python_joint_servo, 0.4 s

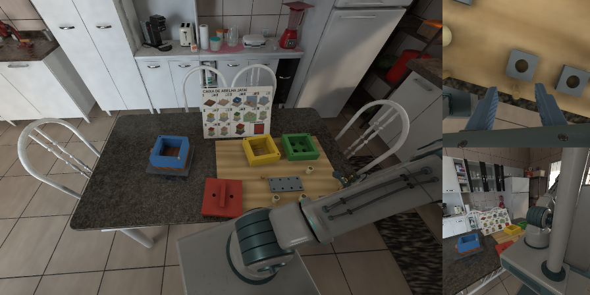R joints 98 54 17 111 -20 18 -76, 137 -455 41, 13 2 -99, 12 -99 0, 44. Torso joints 592. Base. Camera -4 125 838, 60 -21 -77, -33 -95 0
arm.servo_j([1.712, 0.936, 0.298, 1.939, -0.345, 0.315, -1.319])
arm.gripper.move(0.044)
torso.move(0.592)
base.move(0.000, 0.000, 0.000)

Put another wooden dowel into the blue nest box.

arm.servo_j([1.722, 0.937, 0.306, 1.941, -0.345, 0.310, -1.325])
arm.gripper.move(0.004)
